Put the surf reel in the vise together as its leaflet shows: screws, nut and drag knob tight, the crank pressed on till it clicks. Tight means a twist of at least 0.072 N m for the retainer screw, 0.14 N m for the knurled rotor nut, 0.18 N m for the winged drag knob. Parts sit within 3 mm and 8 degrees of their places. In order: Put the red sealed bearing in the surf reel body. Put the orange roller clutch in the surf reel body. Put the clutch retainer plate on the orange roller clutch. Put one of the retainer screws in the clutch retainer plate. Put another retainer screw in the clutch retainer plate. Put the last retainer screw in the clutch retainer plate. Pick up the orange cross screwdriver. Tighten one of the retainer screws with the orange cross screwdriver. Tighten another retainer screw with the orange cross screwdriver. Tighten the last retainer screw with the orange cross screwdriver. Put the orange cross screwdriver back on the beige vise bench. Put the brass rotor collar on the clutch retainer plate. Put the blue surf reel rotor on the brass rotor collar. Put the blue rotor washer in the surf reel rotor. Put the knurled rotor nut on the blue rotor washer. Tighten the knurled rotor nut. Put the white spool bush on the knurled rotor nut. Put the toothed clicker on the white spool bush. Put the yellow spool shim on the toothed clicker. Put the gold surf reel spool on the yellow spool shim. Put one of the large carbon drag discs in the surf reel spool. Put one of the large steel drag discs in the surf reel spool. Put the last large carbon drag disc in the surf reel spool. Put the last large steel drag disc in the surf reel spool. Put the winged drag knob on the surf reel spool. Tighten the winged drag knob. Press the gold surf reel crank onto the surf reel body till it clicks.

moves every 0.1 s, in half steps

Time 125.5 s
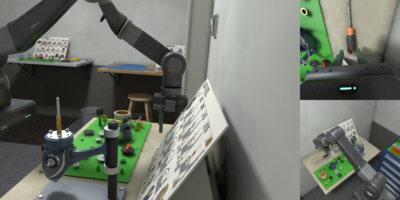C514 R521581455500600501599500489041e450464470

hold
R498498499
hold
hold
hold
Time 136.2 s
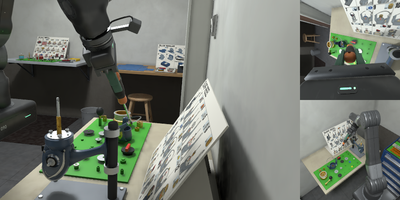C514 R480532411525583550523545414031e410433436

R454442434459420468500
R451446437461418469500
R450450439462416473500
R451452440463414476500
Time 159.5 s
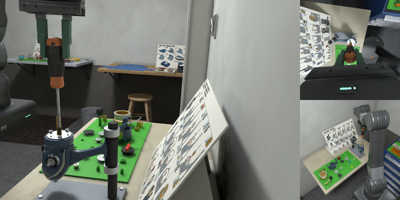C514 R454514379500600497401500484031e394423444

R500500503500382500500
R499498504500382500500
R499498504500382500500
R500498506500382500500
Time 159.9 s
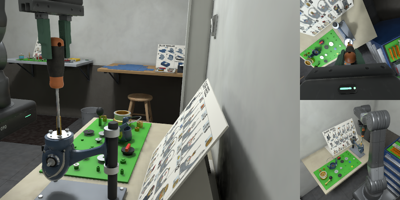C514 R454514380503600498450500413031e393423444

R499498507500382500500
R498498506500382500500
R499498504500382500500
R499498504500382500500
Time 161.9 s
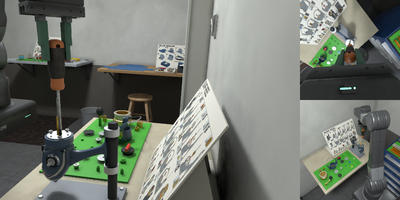C514 R454515380503600497424500435031e393423444

hold
hold
hold
R496510502502530501500
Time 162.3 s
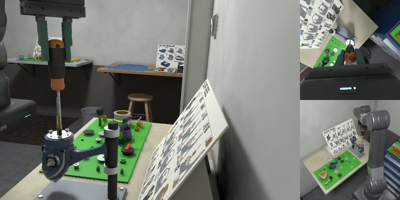C514 R454515380503600496416500446031e393423445

R496508502502558501500
R497508503502568501500
R497508503502570501500
R496508502502570501500
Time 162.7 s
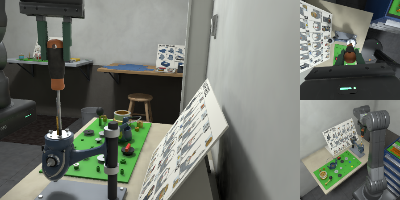C514 R454515380501600495400500492031e393423445

R496508502502570501500
R496508502502570501500
R496508502502570501500
R496510502502570501500
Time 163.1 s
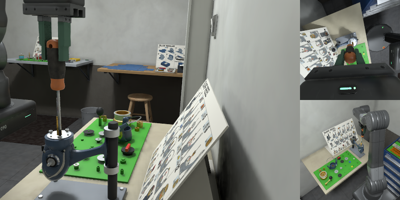C514 R453515379499600496409500542031e394423444

R495510503502570501500
R496510505502570501500
R496508505502570501500
R496508505503570500500
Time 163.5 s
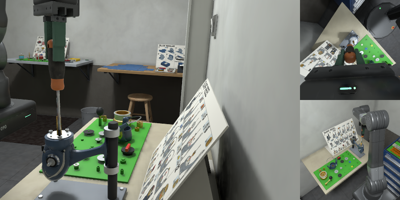C514 R453515380497600497442501581031e395424444

R496508505503570500500
R498508506503568500500
R498508506502568501500
R498508506502570501500
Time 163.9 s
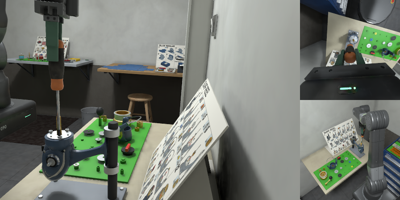C514 R453515380496600499488501599031e395424444

R499508504503570500500
R499508504503570500500
R499508504503566500500
R499508504501542498500
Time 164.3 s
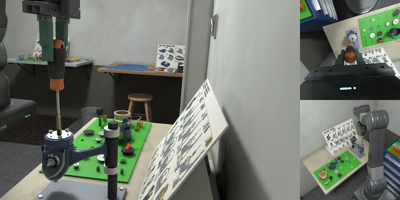C514 R453515381496600501535500594031e395424443

hold
hold
R500508503502502501500
hold
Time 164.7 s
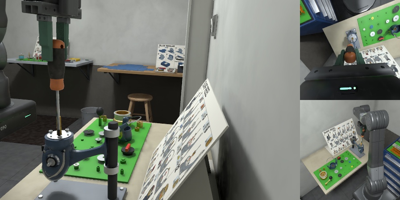C514 R453515381496600501537501593031e395424443

hold
R497498503501466498500
R497492500503430500500
R498490499500408500500
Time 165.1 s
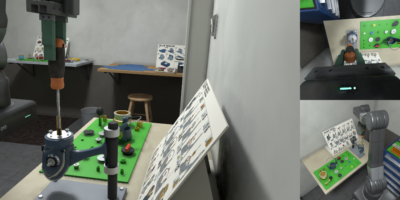C514 R453515380496600501504500600031e395424443

R498492499500398500500
R497496500500392500500
R500498500500390500500
R501498498500390500500
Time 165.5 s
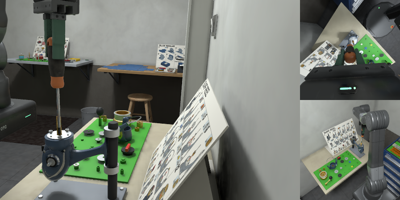C514 R453514380497600498438500578031e394424444

R501498498500392500500
R500498500500392500500
R500498503500392500500
R500498503500390500500
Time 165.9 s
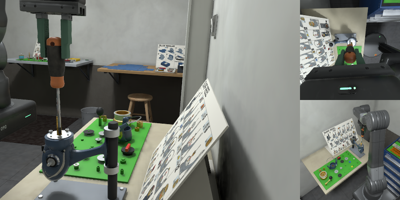C514 R454514379500600496400500497031e394423445

R500498503500390500500
R500498503500392500500
R502498504500392500500
R502498504500390500500
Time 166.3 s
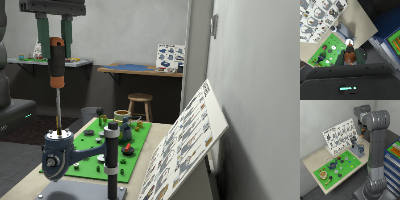C514 R454514380503600497434500425031e393423445

R500500503500398500500
R500508503500436500500
R500516503
R497512503
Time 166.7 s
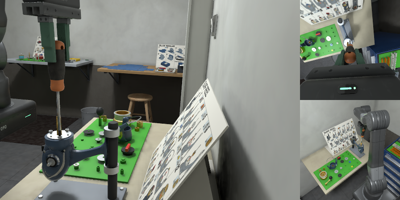C514 R455516380503600498467499406031e394423444

hold
hold
hold
R500504503502526501500
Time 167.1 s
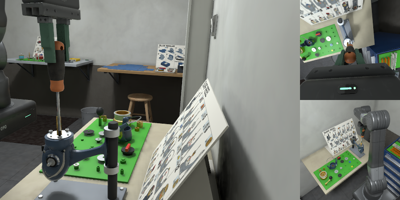C514 R455516380504600498465499406031e394423444

R499504502502554501500
R497504503500564500500
R497504503501566498500
R496504502501566498500
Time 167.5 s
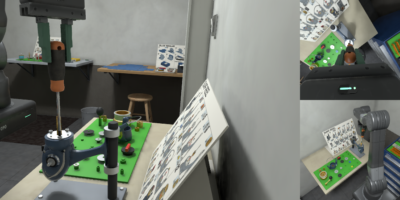C514 R454516380502600496426499432031e394423444

R497504500503566500500
R499504502503566500500
R497504503500566500500
R497504503500566500500
